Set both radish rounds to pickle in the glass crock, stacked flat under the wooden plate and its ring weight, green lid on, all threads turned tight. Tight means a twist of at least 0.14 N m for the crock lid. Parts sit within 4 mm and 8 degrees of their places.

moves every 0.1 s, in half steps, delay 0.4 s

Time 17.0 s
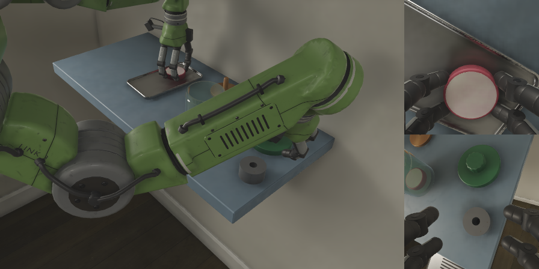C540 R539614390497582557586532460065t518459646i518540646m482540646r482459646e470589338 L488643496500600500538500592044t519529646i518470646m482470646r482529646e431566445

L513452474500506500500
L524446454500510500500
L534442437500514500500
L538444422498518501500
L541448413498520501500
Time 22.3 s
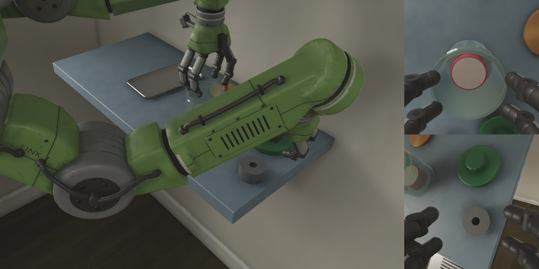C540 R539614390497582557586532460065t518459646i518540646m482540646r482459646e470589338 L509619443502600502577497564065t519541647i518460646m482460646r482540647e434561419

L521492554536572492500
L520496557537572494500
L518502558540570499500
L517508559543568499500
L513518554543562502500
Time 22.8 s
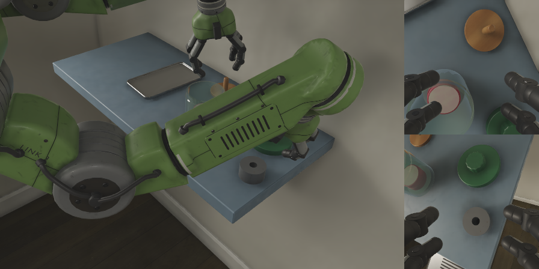C540 R539614390497582557586532460065t518459646i518540646m482540646r482459646e470589338 L516614456516597519598482509065t519541647i518459646m482460646r482540647e433561420

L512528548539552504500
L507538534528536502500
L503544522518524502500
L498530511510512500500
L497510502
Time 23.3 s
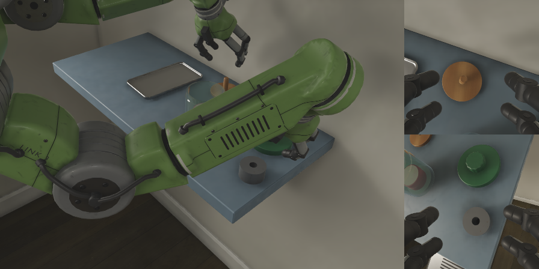C540 R539614390497582557586532460065t518459646i518540646m482540646r482459646e470589338 L521616472533586538583492445065t519541647i518459646m482460646r482541647e428566420

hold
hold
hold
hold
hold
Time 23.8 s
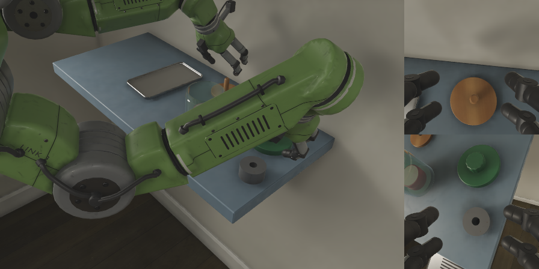C540 R539614390497582557586532460065t518459646i518540646m482540646r482459646e470589338 L523623476538582542574500432065t519541647i518459646m482460646r482541647e427570421

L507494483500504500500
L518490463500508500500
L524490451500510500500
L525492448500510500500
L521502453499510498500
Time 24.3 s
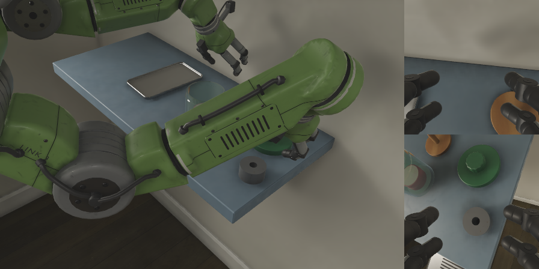C540 R539614390497582557586532460065t518459646i518540646m482540646r482459646e470589338 L523623476539582542574500432065t519541647i518459646m482460646r482541647e427570421

L515510462499508498500
L506508481
L501500494
hold
hold
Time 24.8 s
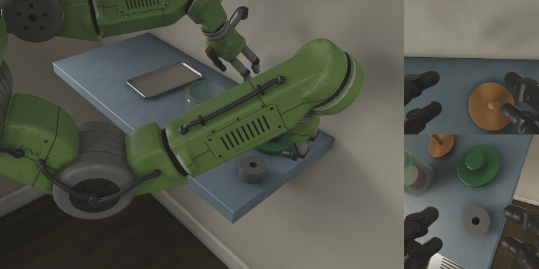C540 R539614390497582557586532460065t518459646i518540646m482540646r482459646e470589338 L530623463542582539567500426065t519541647i518459646m482460646r482541647e429570417

L506508488t500497500i500503500m500503500r500497500
L516520477t500492500i500509500m500509500r500492500
Re503502500 L518530477t500488500i500512500m500512500r500488500e518496495
L517532486t500498500i500503500m500503500r500497500
L511530495t500499500i500501500m500501500r500499500
L504528502t500497500i500504500m500503500r500496500
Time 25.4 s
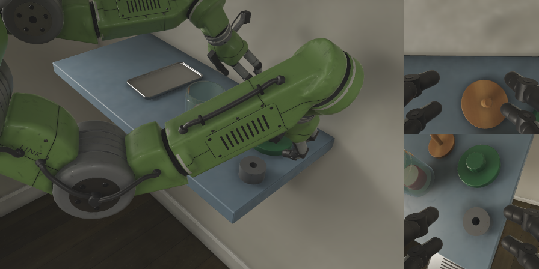C540 R539614390497582557586532460065t518459646i518540646m482540646r482459646e470589338 L531624461543582538567500425064t519540647i518460646m482460646r482540647e430570416

L501522504t500496500i500503500m500503500r500496500
L501516504t500498500i500501500m500501500r500498500
L500508503t500498500i500502500m500502500r500498500
Li500503500m500502500r500497500
L497498500i500502500
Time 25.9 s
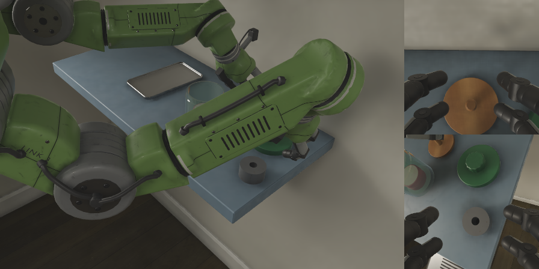C540 R539614390497582557586532460065t518459646i518540646m482540646r482459646e470590338 L536633458542582538567500426048t519532647i518468646m482468646r482532647e434570416

Lr500499500
Lt500497500i500502500m500502500r500497500
Lt500495500i500504500m500504500r500495500
Lt500495500i500504500m500504500r500495500
Lt500495500i500504500m500504500r500495500
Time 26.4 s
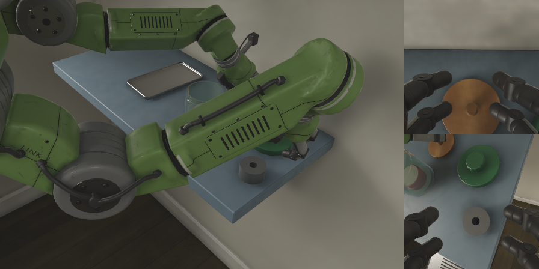C540 R539614390497582557586532460065t518459646i518540646m482540646r482459646e470590338 L536635458543582538567500425040t519528647i518472646m482472646r482527647e435571416

Lt500495500i500504500m500504500r500495500
Lt500495500i500504500m500504500r500495500
Lt500495500i500504500m500504500r500495500
Lt500495500i500504500m500504500r500495500
Lt500495500i500504500m500504500r500495500
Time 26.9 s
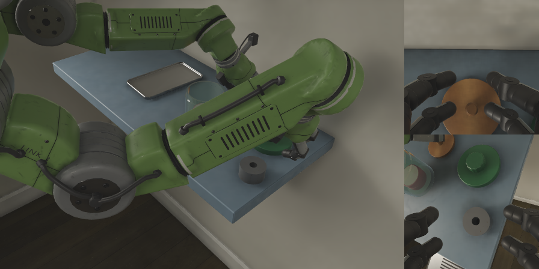C540 R539614390497582557586532460065t518459646i518540646m482540646r482459646e470590338 L536635458543582538567500425028t519521647i518477646m482477646r482521647e435571416

Lt500495500i500504500m500504500r500495500
Lt500495500i500504500m500504500r500495500
Lt500495500i500504500m500504500r500494500
Lt500495500i500504500m500499500r500499500
Lt500495500i500504500m500499500r500500499
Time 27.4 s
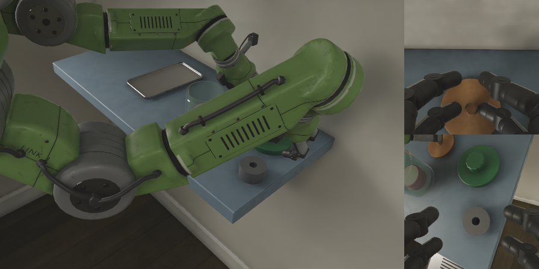C540 R539614390497582557586532460065t518459646i518540646m482540646r482459646e470590338 L536635458543582538567500425014t519513647i518483646m482482646r482514647e435571416

Li500504500
Li500504500
Li500505500
Li500505500
L497496500i500505500
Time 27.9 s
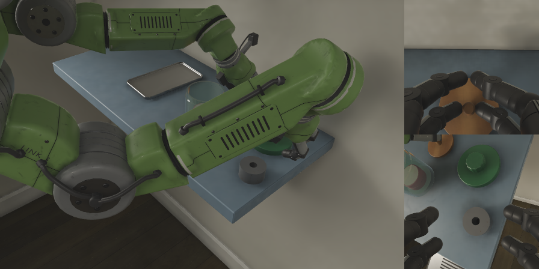C540 R539614390497582557586532460065t518459646i518540646m482540646r482459646e470590338 L536635458543582538567500425001t519505647i518489646m482483647r482512647e435571416

L497486500t500495498i500505497m500506498r500494498
L497472500t500490495i500511494m500513495r500488495
L497458500t500485492i500518490m500519492r500481491
L494450499i500519490m500519492r500481491
L491436497500502500500
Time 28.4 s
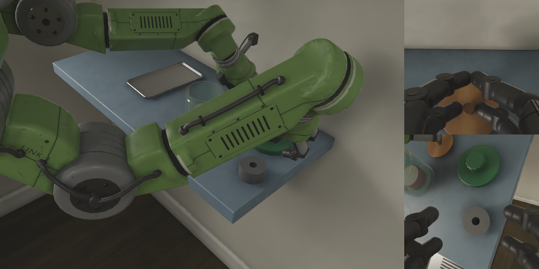C540 R539614390497582557586532460065t518459646i518540646m482540646r482459646e470590338 L536635458543582538567500425000t519506647i518492647m482483647r482512647e435571416

L485424493
L476416487500504500500
L467412481500506500500
L454418476501510502500
L445436470500512503500
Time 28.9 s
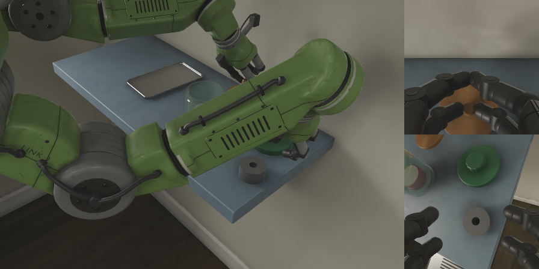C540 R539614390496582557586532460065t518459646i518540646m482540646r482459646e470590338 L535621458543582538566500425000t519503646i518493646m482485646r482510646e433568416

L446474472498510501500
L454512476500508500500
L470534485
L487538495
L496524498
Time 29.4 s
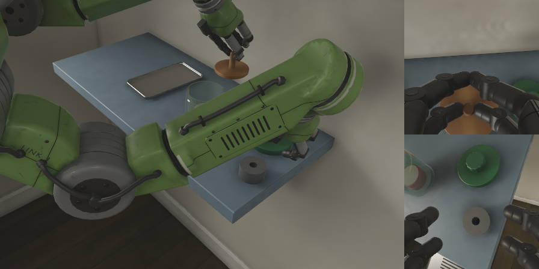C540 R539614390496582558586532460065t518459646i518540646m482540646r482459646e471590338 L525602452547582534560500420000t519503646i518493646m482485646r482510646e423565413

L497508500
hold
hold
L496498501500502500500
L497498500
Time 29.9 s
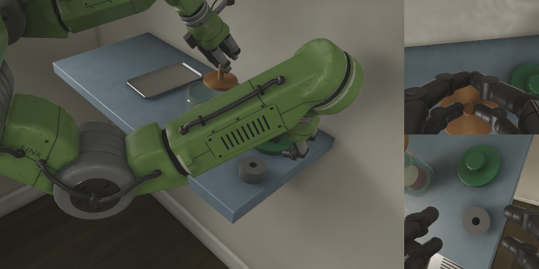C540 R539614390496582557586532460065t518459646i518540646m482540646r482459646e471590338 L520609449547582533558500418000t519503646i518493646m482485646r482510646e416569411

L497498500
hold
hold
L488500494502500496500
L476500487504500492500
L469500483506500491500
